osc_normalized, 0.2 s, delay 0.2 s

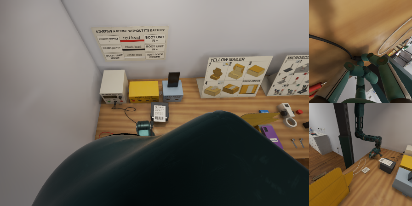R 187 -129 15, -55 1 -83, -83 2 55, 18, tips 0 29 106, 10 6 152, -10 6 150. Base. Head -42 62. Camera 78 -43 861, 35 -31 -88, -67 -74 0

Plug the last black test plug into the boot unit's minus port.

[0.000, 0.000, 0.000, 0.000, 0.000, 0.000, 0.82, 0.000, 0.000, 0.000, 0.007, 0.002, 0.005, 0.000, 0.000, 0.000, 0.000, 0.000, 0.000, 0.000, 0.000]
